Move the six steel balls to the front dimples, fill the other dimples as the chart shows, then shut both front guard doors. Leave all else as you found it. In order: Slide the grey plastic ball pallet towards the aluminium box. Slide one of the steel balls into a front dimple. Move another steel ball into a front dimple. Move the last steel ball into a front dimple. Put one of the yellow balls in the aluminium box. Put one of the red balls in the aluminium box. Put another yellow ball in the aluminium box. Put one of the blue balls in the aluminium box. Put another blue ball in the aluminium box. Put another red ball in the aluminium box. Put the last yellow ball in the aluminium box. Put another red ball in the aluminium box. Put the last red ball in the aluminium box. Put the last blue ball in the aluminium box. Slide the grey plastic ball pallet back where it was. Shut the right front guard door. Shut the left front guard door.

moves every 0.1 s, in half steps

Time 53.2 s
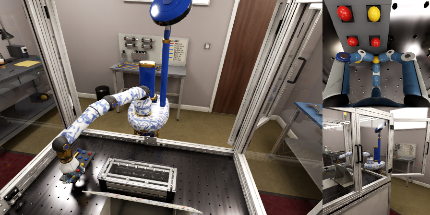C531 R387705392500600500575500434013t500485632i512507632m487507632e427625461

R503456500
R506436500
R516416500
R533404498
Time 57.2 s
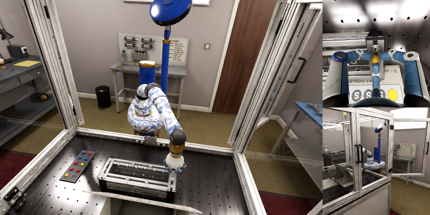C531 R522686387500600500575500434023t500479632i517509632m483509632e492602460

Rt500498500
hold
R500492500
R500482500
R493468501
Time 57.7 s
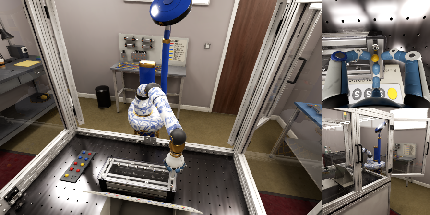C531 R522684387500600500575500434026t500478632i518510632m482510632e492601460

R480454504
R454456505
R424470508
R397484510
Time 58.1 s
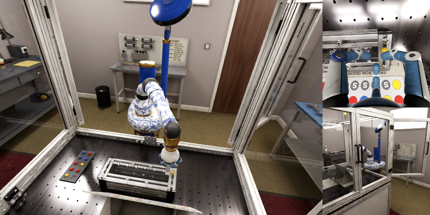C531 R512676388500600500575499434026t500478632i518510632m482510632e487594463

R377494514
R366498516501502502500
R363498516
R364498515
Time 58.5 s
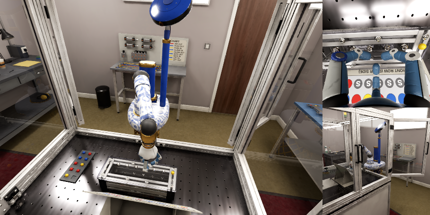C531 R485675391500600500574500433026t500478632i518510632m482510632e473586467

R364500515
R362500515
R362500515500502500500
R363500516
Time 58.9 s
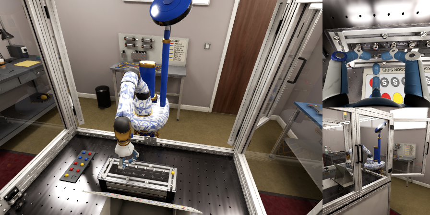C531 R456675394500600500574499433026t500478632i518510632m482510632e460584470

R363500516
R363500516
R364500515
R364500515501502502500
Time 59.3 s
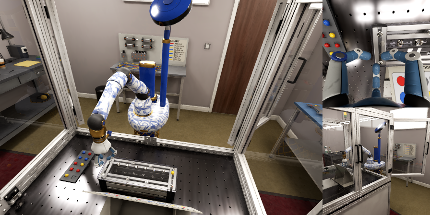C531 R427675398501600500574499433026t500478632i518510632m482510632e448586472

R364502515
R373512516
R384522513
R406538511
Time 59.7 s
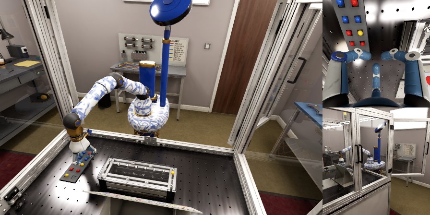C531 R400678401501600501573500432026t500478632i518510632m482510632e435595471

R432556507498502501500
R456566504
R476566503
R490558501
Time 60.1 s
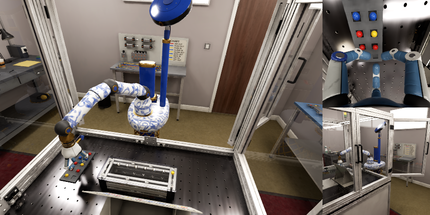C531 R389691402501600500573500432026t500478632i518510632m482510632e429604469

R497546500
R498532501
R501522502
R500510500
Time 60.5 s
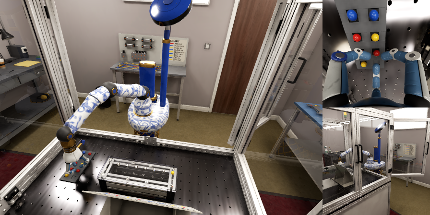C531 R389698402500600500573500431026t500478632i518510632m482510632e428607467

R500504500
hold
hold
hold
R502508499
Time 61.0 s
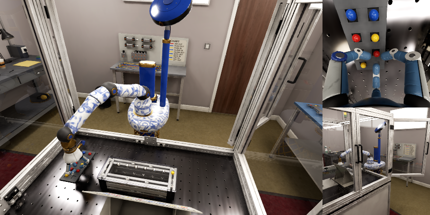C531 R389699402500600500573500431026t500478632i518510632m482510632e428607467

R500516497
R500524497
R502526499
R500520500
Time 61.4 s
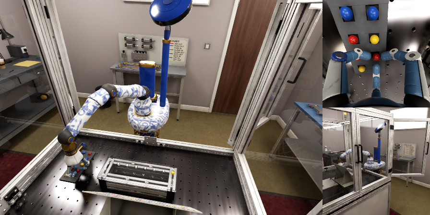C531 R389703402500600500573500431026t500478632i518510632m482510632e427610466

R500512500
hold
hold
Rt500504500i498499500m502499500
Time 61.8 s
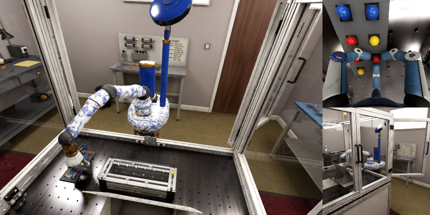C531 R389705402500600500573500431026t500478632i518510632m482510632e427610466

Rt500506500i496498500m504498500
hold
Rt500504500i496498500m504498500
Rt500503500i496498500m504498500
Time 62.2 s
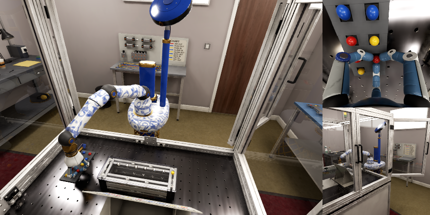C531 R389705402500600500573500431016t500484632i514508632m486508632e427610466

Rt500498500i496498500
Ri501500500m501499500
Rt500502498i498499498m502499498
Rt500505498i495497497m505497497
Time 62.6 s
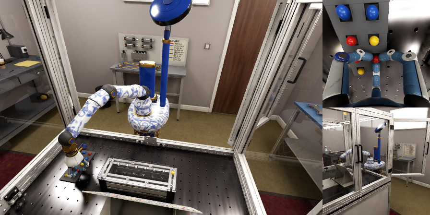C531 R389705402500600500573500431015t500484632i514507632m488507632e427610466

Rt500506497i494497496m505497496
R500498500t500503498i495497497m504498497
R500490500t500503499
R500478500
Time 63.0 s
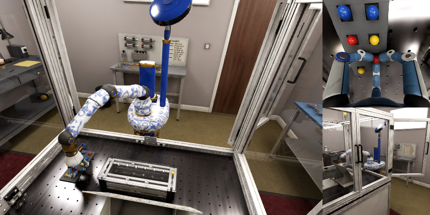C531 R389704402500600500573500431013t500485632i513507632m488507631e427610466

R500458500500502500500
R504438499500504500500
R516416497500506500500
R532406494500508500500
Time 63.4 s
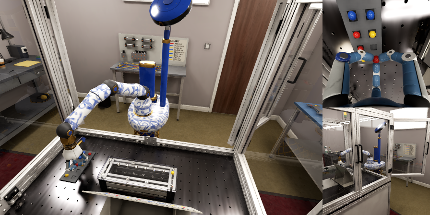C531 R391689401500600500570500429013t500485632i513507632m488507631e429604468

R560412490500508500500
R587430485502508499500t500504498i495497497m505498498
R613454478502508499500t500505497i494497496m505497497
R631474476502510499500
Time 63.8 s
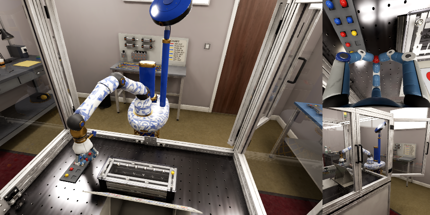C531 R411677397500600500566500425013t500485632i513507632m488507632e439593470

R636488477502510499500
R636494477500510500500i494496496
R638498475500510500500m506497496
R639498474502510499500
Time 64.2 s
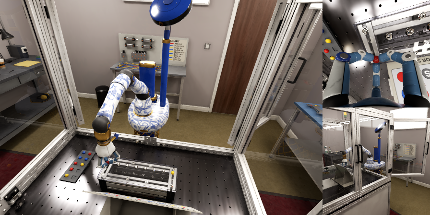C531 R440675392499600500560500420013t500485632i512507632m488507631e453588469

R638500475502510499500
R636502477499510498500
R636500477499510498500
R638498475500510500500
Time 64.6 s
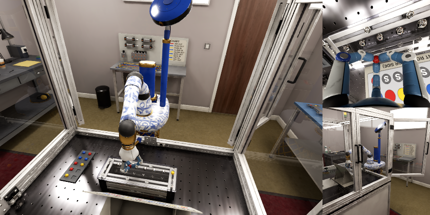C531 R469675387500600500553500415013t500485632i512507632m488507631e467589465

R638500475500508500500
R635500475499508498500
R631500476499510498500
R622500478499510498500
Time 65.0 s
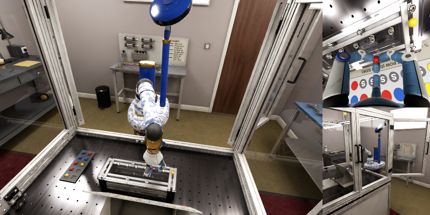C531 R498675382499600500547500412013t500485632i512507632m488507631e481596461

R612502479499508498500
R597506484499506498500
R576520487500506500500
R557532490500506500500
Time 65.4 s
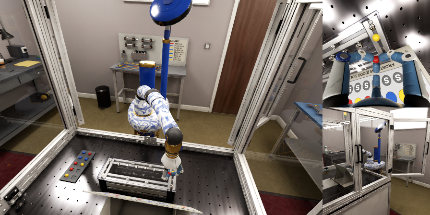C531 R517678378499600501543501410012t500485632i512507632m488507631e492609456

R533538492
R514538495t500504497i495498497m504498498
R503528497t500503498i496498498m503498499
R500518500
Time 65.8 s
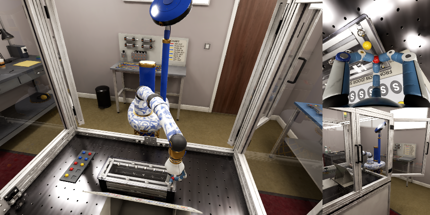C531 R520685378499600500542501409013t500485632i512508632m488507632e495616454

R500508500
Rm504498497
R500502500i495497497m505498497
Rt500504498
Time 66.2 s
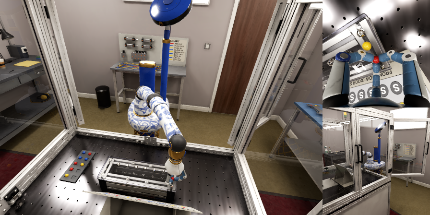C531 R520685378500600500542500409013t500485632i512508632m488507632e495616455

Rt500503498
Rt500501499i498499499m501499499
Rt500499500i501500500m499500500
Rt500499500i501501500m499501500
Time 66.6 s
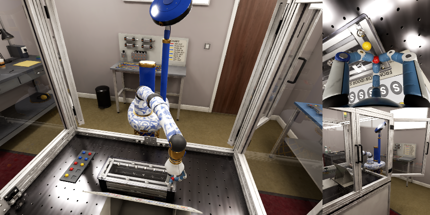C531 R520685378500600500542500409015t500484632i513508632m487508632e495616455

Rt500498500i502501500m499501500
Rt500497500i503501500m498501500
Rt500495500i504502500m496502500
Rt500497500
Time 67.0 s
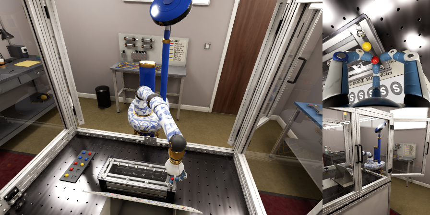C531 R520686378500600500542500409022t500480632i516510632m484509632e495616455

Rt500498500m497502500
Ri502501500
R500498500t500499501i501500501
R498488501i501500501
R496474501
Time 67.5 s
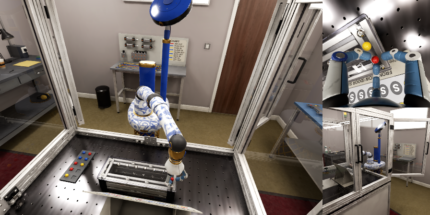C531 R520685378500600500542500409026t500479633i518511632m482511632e495615455

R486458505
R471452507500502500500
R442462516
R413478523
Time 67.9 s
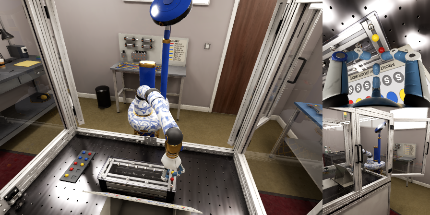C531 R514677379500600500541500409026t500478633i518511633m482511632e491606457

R387490529500502500500
R374496533
R367498536
R366498538503502500500
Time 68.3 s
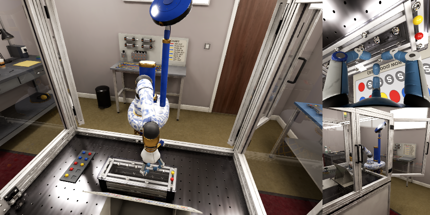C531 R488675386500600499540499409026t500478633i518511633m482511632e477591464

R367498536
R366498535501502502500
R367500534500502500500
R367500536
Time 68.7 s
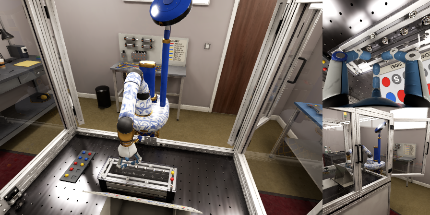C531 R460675394500600499539499408026t500478633i518511633m482511632e464584470

R367500536501502502500
R369500535501502502500
R366498535
R366500535501502502500
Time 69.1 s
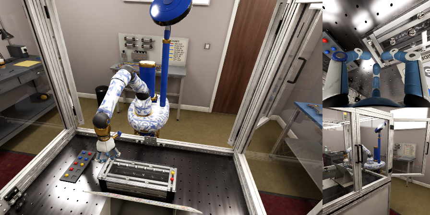C531 R431675401500600500538500408026t500478633i518511633m482511632e452582474

R369502535
R371506535500502500500
R382516532500502500500
R395530528
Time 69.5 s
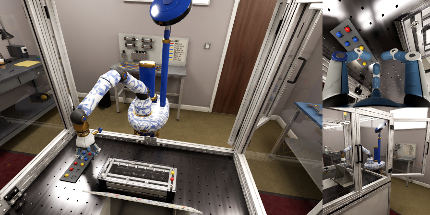C531 R404677409501600500537500407026t500478633i518511633m482511632e440586476

R421548522500502503500
R444560515
R468566509500502500500e483532483
R483562505e488528484
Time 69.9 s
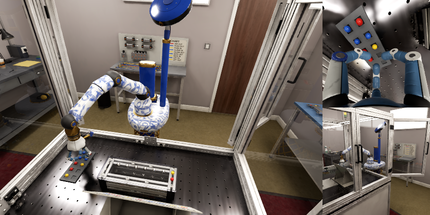C531 R391689412501600500536500407027t500478633i518511633m482511632e433593473

R493552501
R498540501
R500526500
R500516500
